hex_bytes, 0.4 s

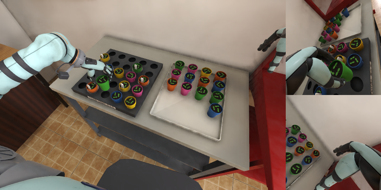R 358 263 318, 0 100 0, 26 0 97, 81, tips 13 -10 103, 18 89 104, 3 89 105. L -176 412 375, 1 100 0, -94 1 -34, 44, tips 12 -11 104, 18 -67 105, 3 -67 105. Base. Head 15 50. Camera 551, -2 81 58, 100 2 0

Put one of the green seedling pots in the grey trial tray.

8048007FF8008008000008008008008008008008008008007AE8B79F7800800800A52800800800800800800800800800800800800800800
